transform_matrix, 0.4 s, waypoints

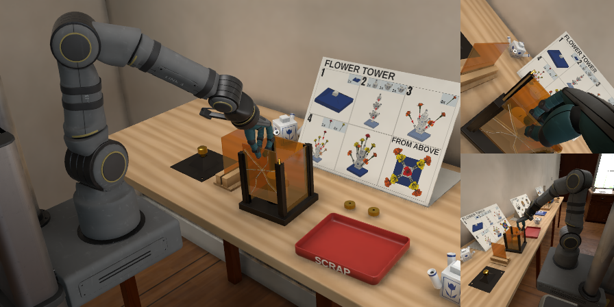R 407 -121 173, 1 0 -100, 99 13 1, 0, tips 13 33 104, 23 43 105, 3 44 104. Base. Camera -400 -1030 793, 55 70 -45, 75 -66 -10
matrix: -0.132 0.991 0.006 0.407 0.991 0.132 -0.002 -0.121 -0.003 0.006 -1.000 0.173; gripper: 0.000; thumb: 0.013 0.033 0.104; index: 0.023 0.043 0.105; middle: 0.003 0.044 0.104
base: 0.000 0.000 0.000

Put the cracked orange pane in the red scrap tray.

matrix: -0.132 0.991 0.005 0.408 0.991 0.132 -0.003 -0.125 -0.003 0.004 -1.000 0.310; thumb: 0.016 0.058 0.092; index: 0.016 0.029 0.098; middle: 0.005 0.035 0.099
